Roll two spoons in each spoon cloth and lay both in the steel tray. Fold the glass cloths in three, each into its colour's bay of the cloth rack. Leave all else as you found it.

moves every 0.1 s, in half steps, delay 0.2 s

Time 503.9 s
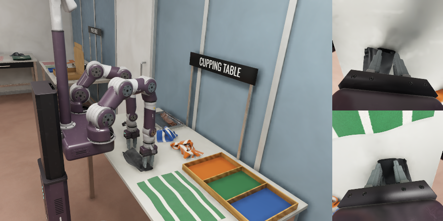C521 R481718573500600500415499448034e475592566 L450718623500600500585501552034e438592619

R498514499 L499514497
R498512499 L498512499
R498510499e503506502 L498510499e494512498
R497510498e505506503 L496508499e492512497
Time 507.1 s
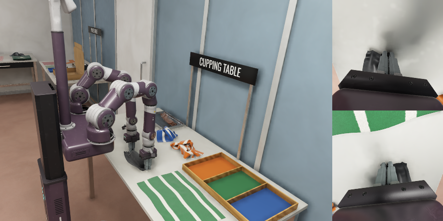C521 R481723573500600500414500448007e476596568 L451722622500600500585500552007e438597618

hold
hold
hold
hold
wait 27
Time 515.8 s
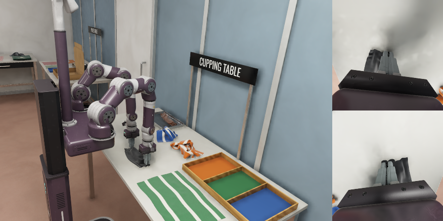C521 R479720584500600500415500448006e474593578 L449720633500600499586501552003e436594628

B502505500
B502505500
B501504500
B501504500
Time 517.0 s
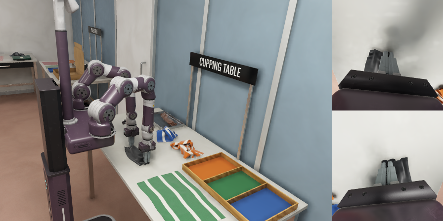C521 R478720589500600500415500448006e473593583 L448720638500600499586501552003e435594633

B501502500
hold
hold
hold
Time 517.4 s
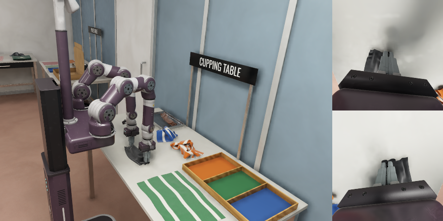C521 R478720590500600500415500448006e473593584 L448720639500600499586501552003e435594634

hold
hold
B500501500
hold
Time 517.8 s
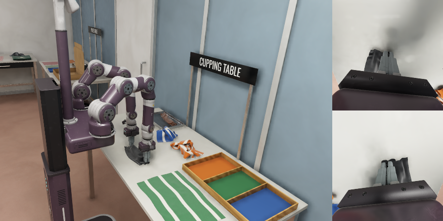C521 R478720590500600500415500448006e473593584 L448720638500600499586500552003e435594634

B501502500
hold
B501502500
B501503500
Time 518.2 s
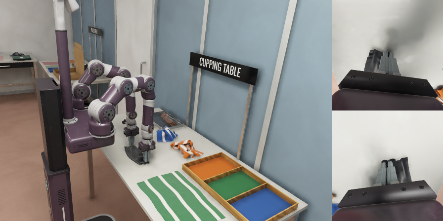C521 R478720591500600500415500448006e473593585 L448720639500600499586501552003e435594634

B501503500
B501503500
B501503500
B502503500
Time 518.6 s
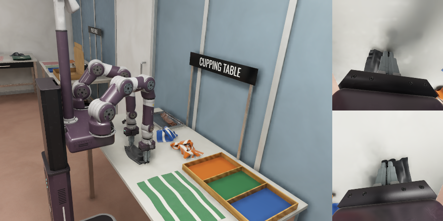C521 R478720592500600500415500448006e472593586 L448720640500600499586501552003e434594636

B502504500
B502504500
B502504500
B501504500
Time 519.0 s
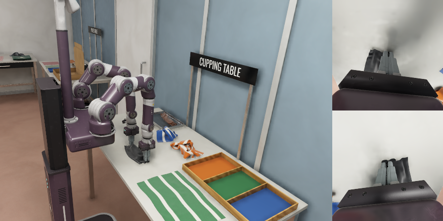C521 R478720594500600500415500448006e472593588 L448720642500600499586501552003e434594638

B501505500
B502505500
B502505500
B502505500
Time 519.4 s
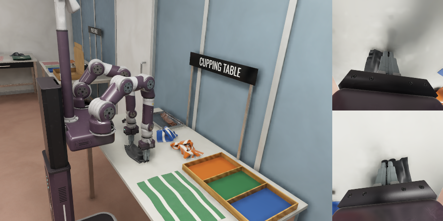C521 R477720596500600500415500448006e472593590 L447720644500600499586500552003e434594640

B502505500
B502505500
B502505500
B502505500
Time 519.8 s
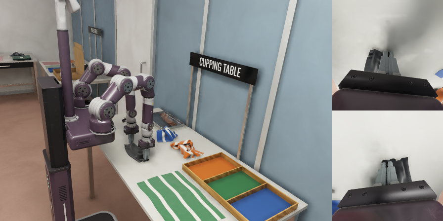C521 R477720599500600500415500448006e471593593 L447720647500600499586501552003e433594642

B502504500
B502504500
B502505500
B502505500
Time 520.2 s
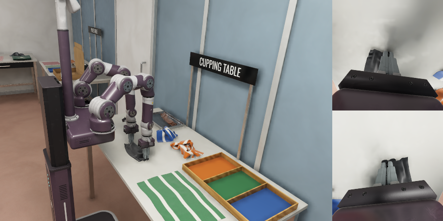C521 R476720601500600500415500448006e471593595 L447720649500600499586501552003e433594644

B502504500
B502504500
B502504500
B501504500
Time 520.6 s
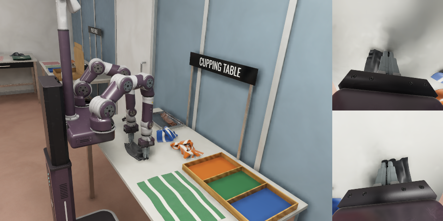C521 R476720603500600500415500448006e471593597 L446720651500600499586501552003e433594646

B501504500
B501504500
B501503500
B501502500
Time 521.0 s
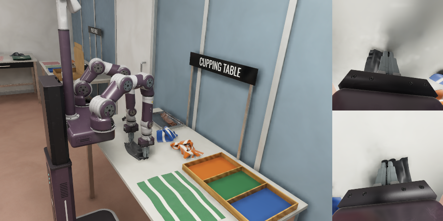C521 R476720605500600500415500448006e470593599 L446720653500600499586500552003e432594648

B501502500
B501502500
B501502500
B501502500
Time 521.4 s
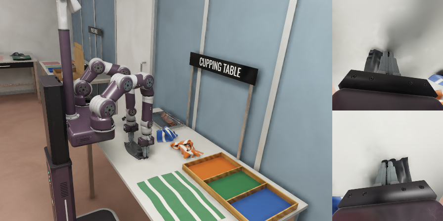C521 R476720606500600500415500448006e470593600 L446720654500600499586501552003e432594649

hold
hold
hold
B500501500
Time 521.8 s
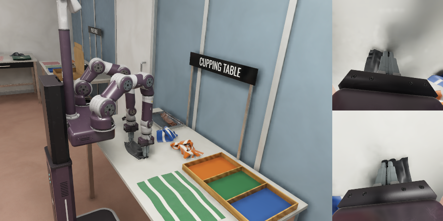C521 R475720606500600500415500448006e470593600 L446720655500600499586501552003e432594650

hold
hold
B501501500
hold
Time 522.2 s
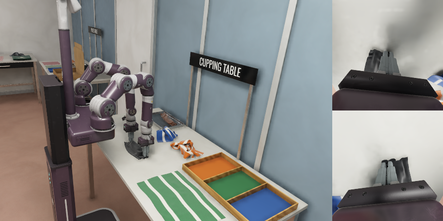C521 R475720607500600500415500448006e470593601 L446720655500600499586501552003e432594650

B501502500
hold
B501502500
B501503500
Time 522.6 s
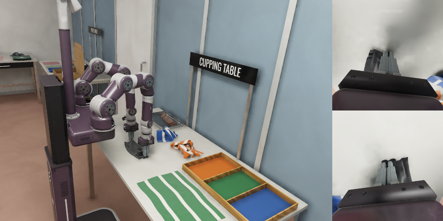C521 R475720607500600500415500448006e470593601 L446720656500600499586501552003e432594651

B501503499
B501503500
B502504500
B502504500
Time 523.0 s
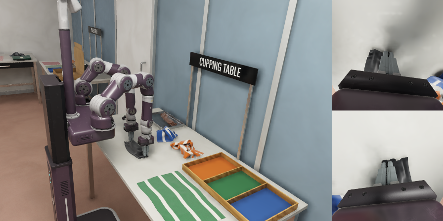C521 R475720609500600500415500448006e470593603 L445720657500600499586501552003e432594652

B501504500
B501504500
B502505500
B502505500
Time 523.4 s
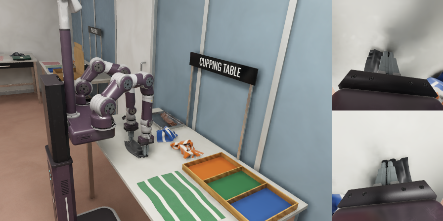C521 R475720611500600500414500448006e469593605 L445720659500600499586501552003e431594654

B502504500
B502504500
B502505500
B502505500
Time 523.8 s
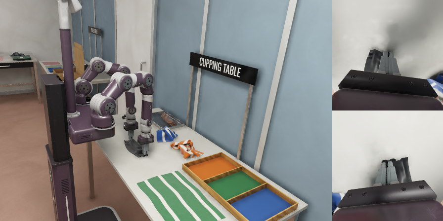C521 R474720613500600500414500448006e469593607 L445720661500600499586501552003e431594656

B502505500
B502505500
B502505500
B502505500
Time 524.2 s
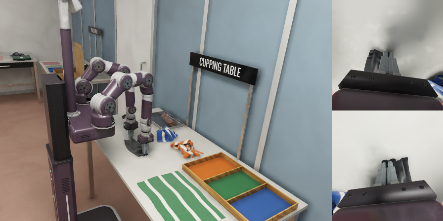C521 R474720615500600500414500448006e469593609 L444720663500600499586501552003e431594659

B502505500
B502505500
B502505500
B502504500
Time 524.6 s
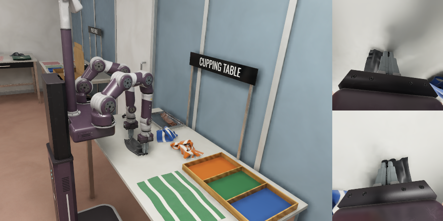C521 R474720617500600500414500448006e468593612 L444720666500600499586501552003e430594661

B502504500
B501504500
B501504500
B502503500
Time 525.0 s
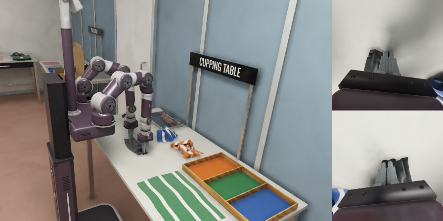C521 R473720620499600500414500448006e468593614 L444720668500600499586501552003e430594663

B502503500
B501503500
B501503500
B501502500
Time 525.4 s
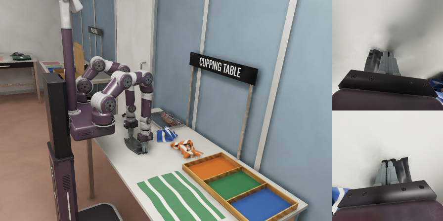C521 R473720621499600500414500448006e468593615 L444720669500600499586501552003e430594665

B501502500
hold
B500502500
hold
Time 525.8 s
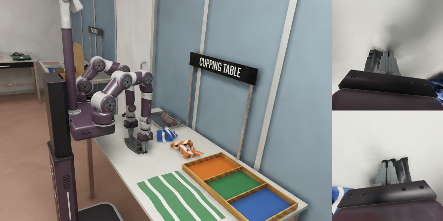C521 R473720622500600500414500448006e468593616 L443720670500600499586501552003e430594666

hold
hold
hold
hold
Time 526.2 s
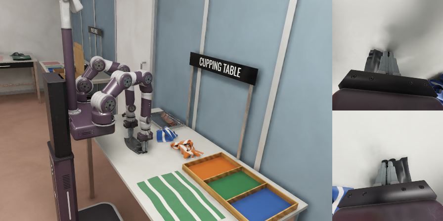C521 R473720622500600500414500448006e467593616 L443720671500600499586500552003e429594666

B501501500
hold
B501502500
hold
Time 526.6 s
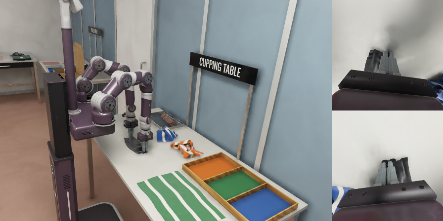C521 R473720623500600500414500448006e467593617 L443720671500600499586501552003e430594666

B501502500
B501503500
B501503500
B501503500
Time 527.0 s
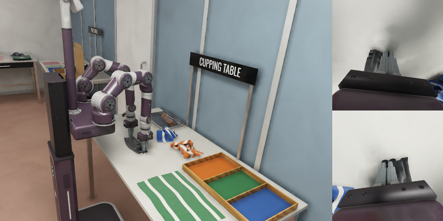C521 R473720624500600500414500448006e467593618 L443720672500600499586500552003e429594667

B501503500
B502504500
B502504500
B501504500
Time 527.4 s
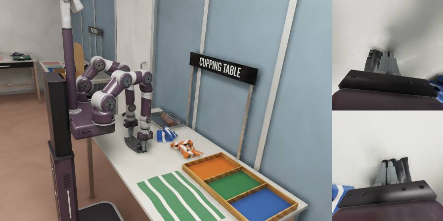C521 R472720625500600500414500448006e467593619 L443720673500600499586500552003e429594669

B501504500
B502505500
B502505500
B502505500
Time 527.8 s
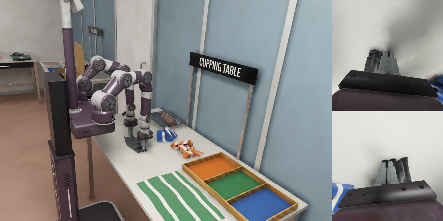C521 R472720627500600500414500448006e467593621 L442720675500600499586500552003e429594671

B502504500
B502504500
B502505500
B502505500
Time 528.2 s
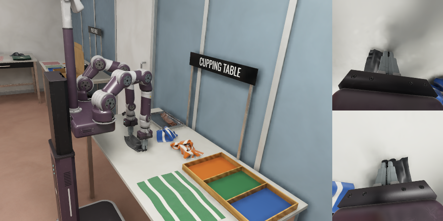C521 R472720630500600500414500448006e466593624 L442720678500600499586501552003e428594673

B502505500
B502505500
B502505500
B502505500
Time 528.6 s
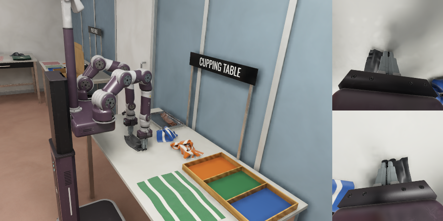C521 R471720632500600500414500448006e466593626 L442720680500600499586501552003e428594675

B502505500
B502504500
B502504500
B502504500
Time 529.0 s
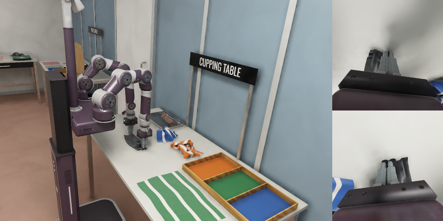C521 R471720634500600500414500448006e466593628 L441720682500600499586501552003e428594678

B501504500
B501504500
B502504500
B502503500
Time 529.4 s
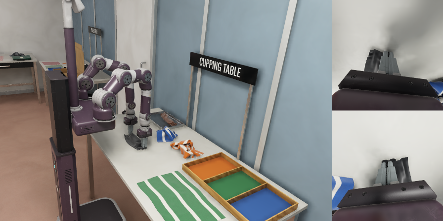C521 R471720636500600500414500448006e465593630 L441720684500600499586501552003e427594680

B501503500
B501503500
hold
B501502500
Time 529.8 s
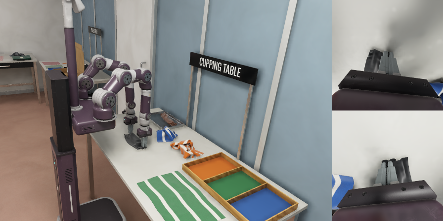C521 R470720638499600500414500448006e465593632 L441720686500600499586501552003e427594681

hold
B500501500
hold
B500501500
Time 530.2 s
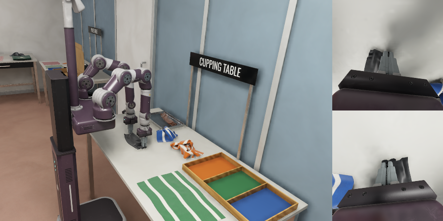C521 R470720638500600500414500448006e465593632 L441720686500600499586501552003e427594682

hold
hold
hold
B501501500
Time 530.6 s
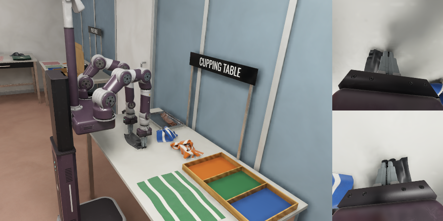C521 R470720638500600500414500448006e465593633 L440720687500600499586501552003e427594682

hold
B501502500
hold
B501502500
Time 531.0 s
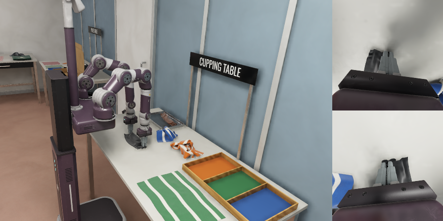C521 R470720639499600500415500448006e465593633 L441720687500600499586501552003e427594683

B501503500
B501503499
B501503500
B501504500
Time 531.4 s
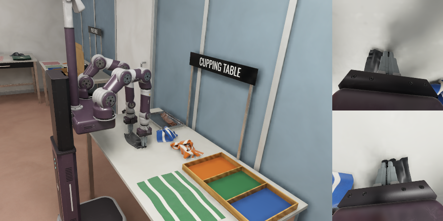C521 R470720640500600500414500448006e465593634 L440720688500600499586501552003e427594684

B502504500
B502504500
B502504500
B501504500
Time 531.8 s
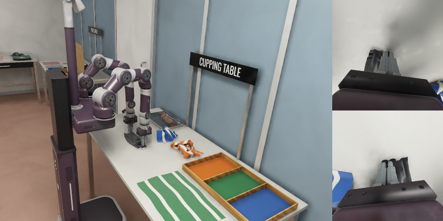C521 R470720642500600500414500448006e464593636 L440720690500600499586501552003e426594686

B501504500
B502505500
B502505500
B502505500
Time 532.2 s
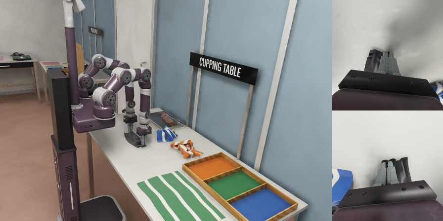C521 R469720644500600500414500448006e464593638 L440720692500600500586500552003e426594688

B502505500
B502505500
B502505500
B502505500
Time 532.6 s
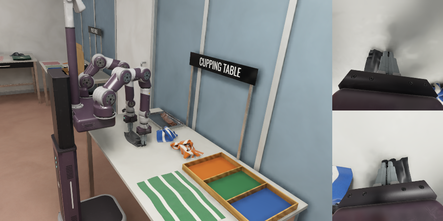C521 R469720646500600500414500448006e463593640 L439720695500600499586501552003e426594690

B502504500
B502504500
B502505500
B502505500
